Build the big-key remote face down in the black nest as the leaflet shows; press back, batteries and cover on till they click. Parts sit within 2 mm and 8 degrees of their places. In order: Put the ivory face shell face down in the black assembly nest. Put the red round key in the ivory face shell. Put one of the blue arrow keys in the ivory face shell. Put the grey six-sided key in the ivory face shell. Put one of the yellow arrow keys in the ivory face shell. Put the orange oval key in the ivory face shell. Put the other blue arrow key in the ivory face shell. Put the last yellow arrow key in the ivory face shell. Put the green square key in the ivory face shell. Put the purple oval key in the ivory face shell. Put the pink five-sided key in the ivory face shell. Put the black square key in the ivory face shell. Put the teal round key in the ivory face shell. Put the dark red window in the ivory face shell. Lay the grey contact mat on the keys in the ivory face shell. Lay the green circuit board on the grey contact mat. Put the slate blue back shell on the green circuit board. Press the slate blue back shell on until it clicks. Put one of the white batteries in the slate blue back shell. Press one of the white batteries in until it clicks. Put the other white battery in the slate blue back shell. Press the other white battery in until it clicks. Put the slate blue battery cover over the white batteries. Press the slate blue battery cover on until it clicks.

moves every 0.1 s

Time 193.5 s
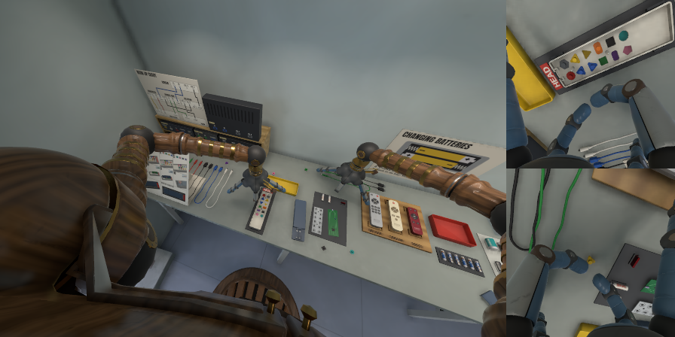C552 R622696375499600500428500431017t500481663i644500659m500518663r354500658e653586282 L504690364501600500497500400007t500513663i646500657m500487663r363500665e402595358 E520552

L485498514499516499500
L485498515499516498500
L486499514499516498500r495500496
L486499514499516498500r495500496e493488500
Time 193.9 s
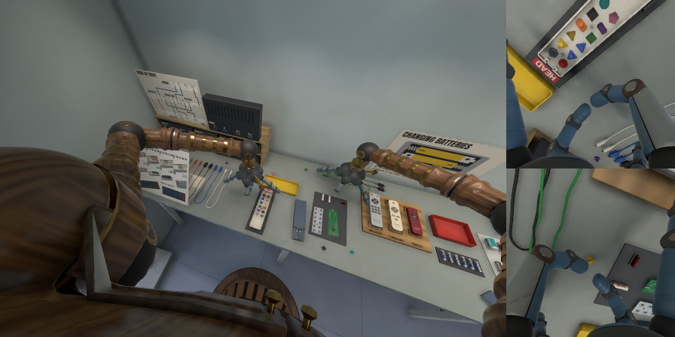C552 R622696375499600500428500431017t500481663i644500659m500518663r354500658e653586282 L498689371503600498472499404007t500513663i646500657m500487663r358500661e396591357 E520552

L486499514499516498500
L487498514499516498500
L486498515499516499500r498500498
L486499516499516499500
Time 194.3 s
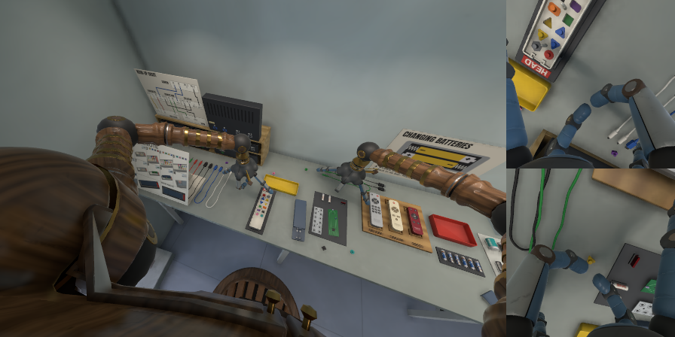C552 R622696375499600500428500431017t500481663i644500659m500518663r354500658e653586282 L492689377505600495449498414007t500513663i646500657m500487663r356500659e392585356 E520552

L486500516499516498500
L485500517499516498500e497493500
L485499518499516498500e499492501
L485500520499516498500
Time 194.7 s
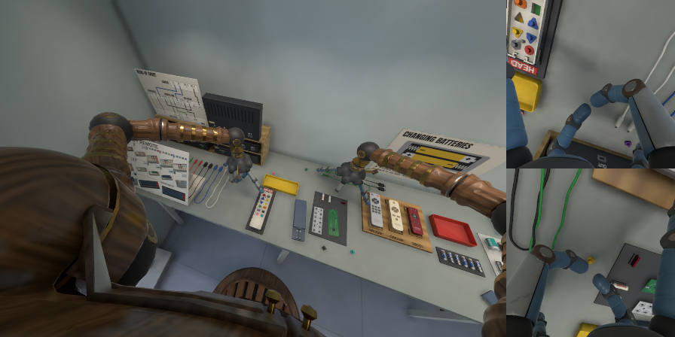C552 R622696375499600500428500431017t500481663i644500659m500518663r354500658e653586282 L486689385506599492429498430007t500513663i646500657m500487663r356500659e390582355 E520552

L484503521499515498500
L484507521498514497500
L486509520497513497500
L489510517498510498500
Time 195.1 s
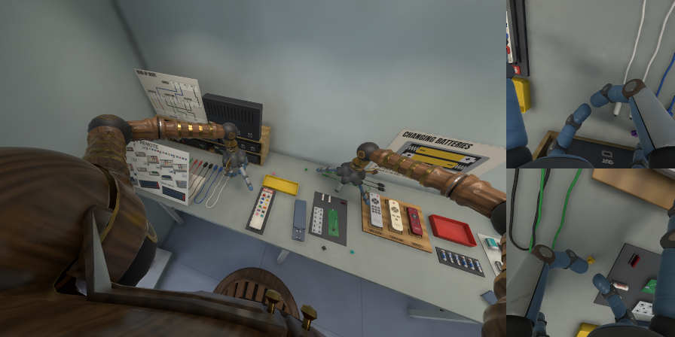C552 R622696375499600500428500431017t500481663i644500659m500518663r354500658e653586282 L479692394508599486415499447007t500513663i646500657m500487663r356500659e389584355 E520552

L492508513499507498500
L494504508500505499500
L497501502500502500500
L500499499e505498504
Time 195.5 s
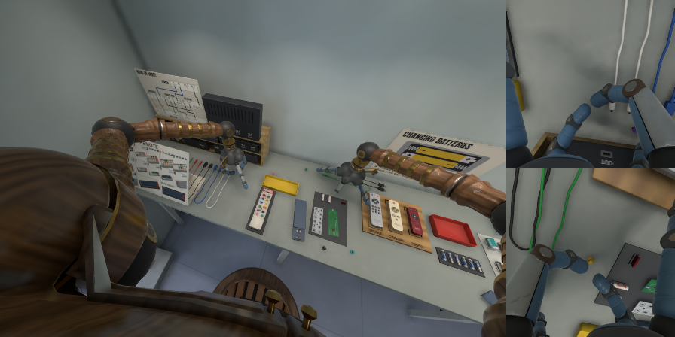C552 R622696375499600500428500431017t500481663i644500659m500518663r354500658e653586282 L476694398509598484411500454007t500513663i646500657m500487663r356500659e390586354 E520552

hold
hold
hold
L498503500
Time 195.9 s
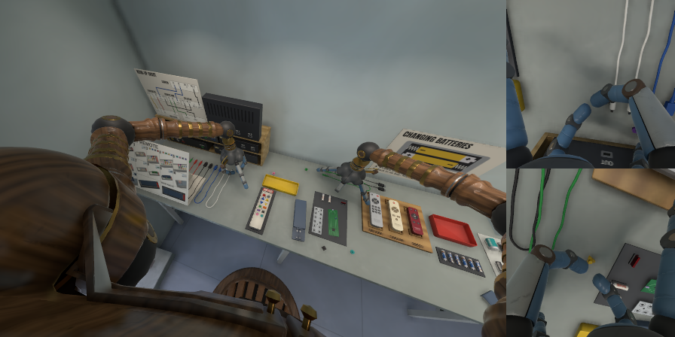C552 R622696375499600500428500431017t500481663i644500659m500518663r354500658e653586282 L476694398508598484411500454007t500513663i646500657m500487663r356500659e390585355 E520552

L497507501501500500500
L498508501
L500507500
L500506498
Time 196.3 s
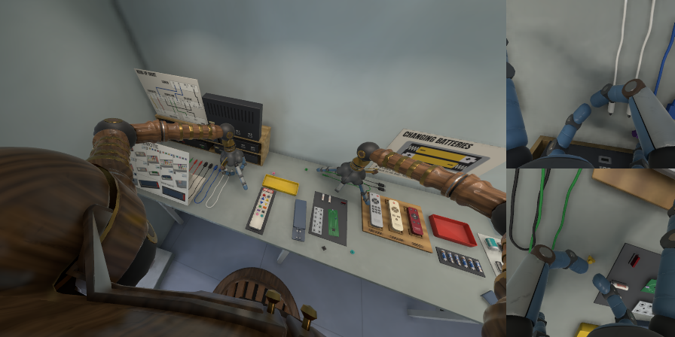C552 R622696375499600500428500431017t500481663i644500659m500518663r354500658e653586282 L476698399508598485411500454007t500513663i646500657m500487663r356500659e391587355 E520552

L500504497
L500501496
L500499494
L500499493
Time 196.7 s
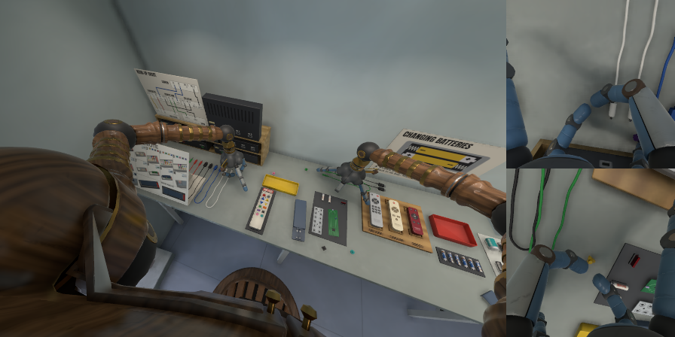C552 R622696375499600500428500431017t500481663i644500659m500518663r354500658e653586282 L476699397508598485411501454007t500513663i646500657m500487663r356500659e390588354 E520552

L501499493
L501499493
L500499492
L500499492
